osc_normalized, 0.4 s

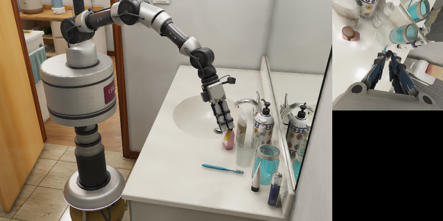R 723 -309 1049, 41 -27 -87, 29 -87 40, 16. Camera 705 -1332 1660, -17 86 -48, 98 20 0

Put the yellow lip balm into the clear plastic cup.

[0.271, 0.043, 0.033, 0.212, -0.283, -0.269, 0.85]
